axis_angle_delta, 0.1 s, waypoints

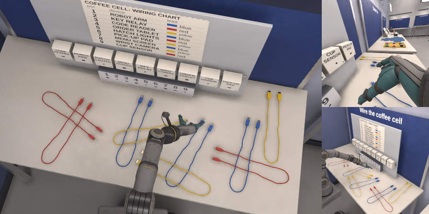R 520 -180 191, 75 -18 -64, -23 -97 0, 61, tips 13 -11 103, 13 89 104, 5 36 63. Base. Camera -45 -84 1755, 37 2 -93, 5 -100 0

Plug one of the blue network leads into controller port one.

gripper: 6.1; thumb: 0.0 0.0 0.0; index: 0.0 0.0 0.0; middle: 0.0 0.0 0.0
base: 1.4 12.4 -3.1
